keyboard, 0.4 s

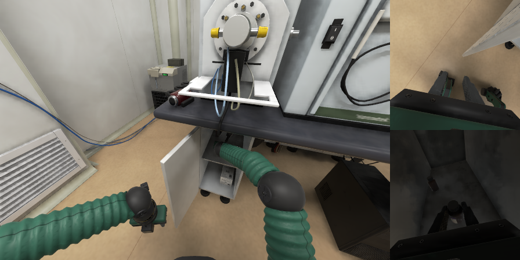R 197 567 646, 28 58 77, 94 0 -34, 35. L -156 610 219, -1 99 16, 100 0 9, 42. Base. Head 0 34. Camera 638, 0 57 82, 100 0 0

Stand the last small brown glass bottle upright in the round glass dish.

R> a13 r23 s80 q2 x6
